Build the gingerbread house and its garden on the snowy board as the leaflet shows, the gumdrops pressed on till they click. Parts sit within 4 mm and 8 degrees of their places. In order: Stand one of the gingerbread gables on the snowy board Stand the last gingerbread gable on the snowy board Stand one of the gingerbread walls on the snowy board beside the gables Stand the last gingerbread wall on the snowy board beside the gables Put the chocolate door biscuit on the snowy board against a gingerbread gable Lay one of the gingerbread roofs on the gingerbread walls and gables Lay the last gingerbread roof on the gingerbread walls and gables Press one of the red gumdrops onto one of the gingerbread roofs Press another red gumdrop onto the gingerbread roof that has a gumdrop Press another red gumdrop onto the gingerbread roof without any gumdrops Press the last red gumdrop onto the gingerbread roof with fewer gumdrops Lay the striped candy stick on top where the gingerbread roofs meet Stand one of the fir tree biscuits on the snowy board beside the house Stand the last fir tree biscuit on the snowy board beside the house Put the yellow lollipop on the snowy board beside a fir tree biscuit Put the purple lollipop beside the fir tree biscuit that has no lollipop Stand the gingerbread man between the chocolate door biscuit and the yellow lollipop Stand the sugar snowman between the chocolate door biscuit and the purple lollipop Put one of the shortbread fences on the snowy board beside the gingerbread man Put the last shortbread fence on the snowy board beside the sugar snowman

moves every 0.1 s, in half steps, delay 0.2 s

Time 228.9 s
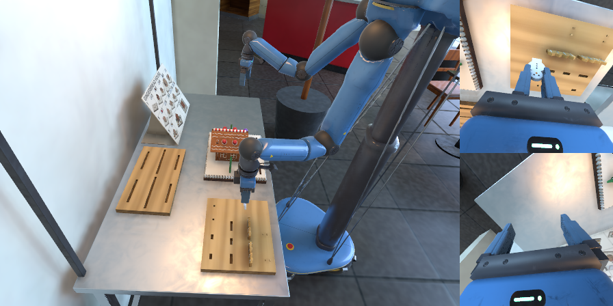C540 R531658600500600500467500405094e600625570 L528685413503600497499497400025e598639442

L526492597494502505500
L526492597496502505500
L524494598498502505500
L523496601500504504500
L523496601503504501500
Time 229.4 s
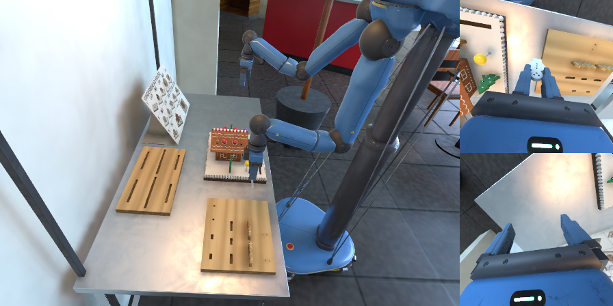C540 R531658600500600500467500405094e600625569 L536682440500600491498491400025e613640448

L523498601503504501500
L521502602503504501500
L520504603504504500500
L518504603504504500500
L513506604504502503500
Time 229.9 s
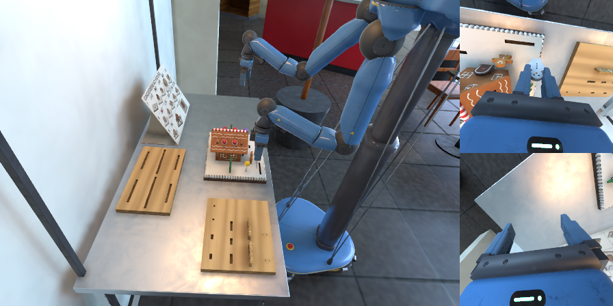C540 R531658600500600500467500405094e600625569 L543682467498600491494491401025e617640446

L505508605505500504500
L495508607507498505500
L485508605509494509500
L477510600508492511500
L475514585510494511500
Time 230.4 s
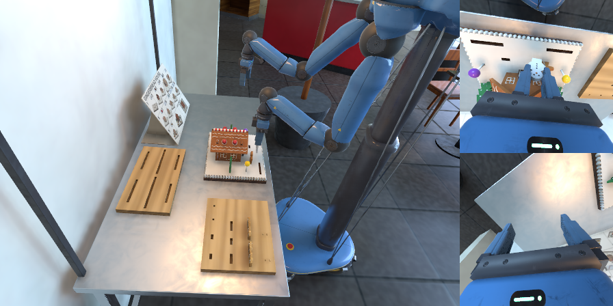C540 R531658600500600500467500405094e600625569 L545684496494600494494494400025e610640449

L476516567509494509500
L483522541505496506500
L489524522505498504500
L496522509
L499516503
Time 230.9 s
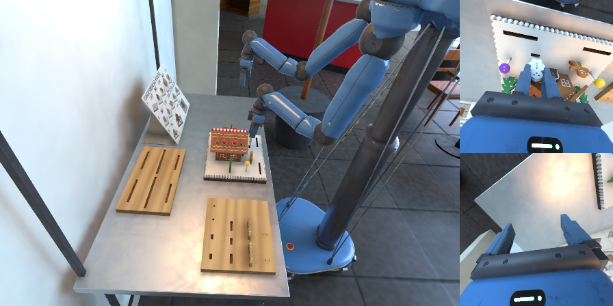C540 R531659600500600500467500405094e600625569 L539689514487599499500499400025e603639457

L500510500
hold
hold
hold
L502502499
L502504499
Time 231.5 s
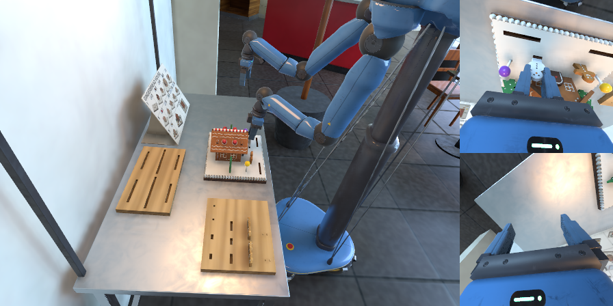C540 R531658600500600500467500405094e600625569 L539692514486599500500500400025e603639457

L504506498
L504508498501502502500
L502510499
L502510499
L500508500
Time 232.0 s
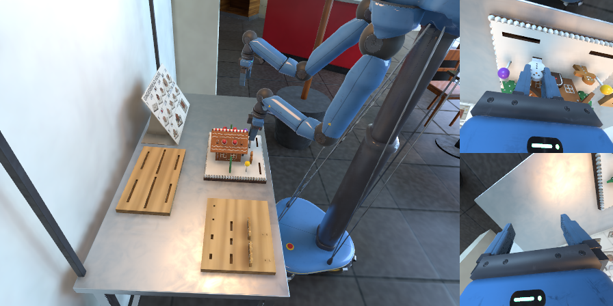C540 R531658600500600500467500405094e600625569 L539693514485599501500501400025e603640456

L500508500
L500508500
L500510500
L500510500
L500508500
